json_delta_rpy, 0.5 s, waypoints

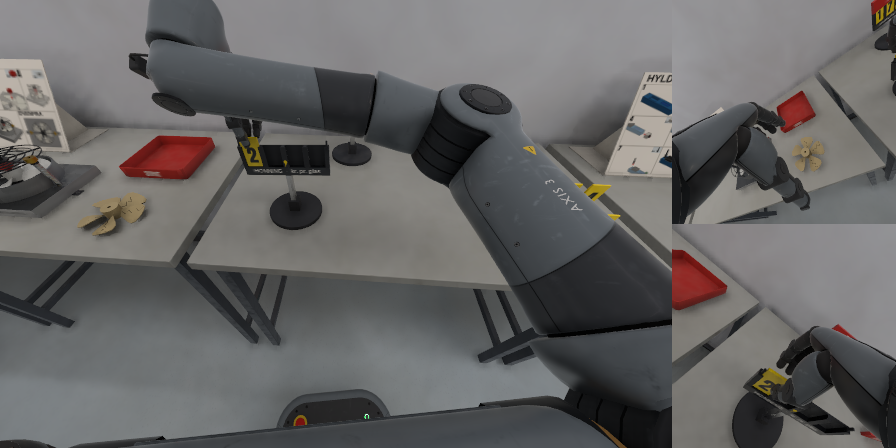R 613 148 225, 4 0 -100, 99 -12 4, 25, tips 17 26 124, 25 68 125, 6 67 125, -13 40 66. L 470 522 372, 0 0 -100, -100 0 0, 96, tips 17 13 122, 29 -106 123, 6 -107 125, -18 -107 121. Base. Camera 129 -6 457, 67 -5 -74, -8 -100 0

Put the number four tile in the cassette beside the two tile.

{"right": {"position": {"x": -0.8, "y": -10.0, "z": 50.0}, "thumb": {"thumb_x": 0.1, "thumb_y": -0.1, "thumb_z": 0.0}, "index": {"index_x": 0.0, "index_y": 0.1, "index_z": 0.0}, "middle": {"middle_x": 0.0, "middle_y": 0.1, "middle_z": 0.0}, "ring": {"ring_x": -0.1, "ring_y": 0.0, "ring_z": 0.1}}, "left": {"position": {"x": -0.3, "y": -0.8, "z": 0.0}}, "base": {"forward": 0.0, "left": 0.0, "turn_left": 0.1}}
